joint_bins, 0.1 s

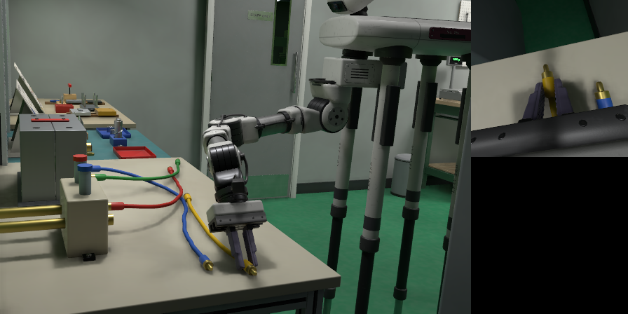R joints -17 81 -86 74 -86 55 -22, 559 630 866, -19 59 -79, 95 31 0, 17. Torso joints 610. Base. Camera 698 1577 1281, -11 -97 -21, -99 10 6

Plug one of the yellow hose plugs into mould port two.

132 132 129 134 127 129 135 0 128 128 128 128
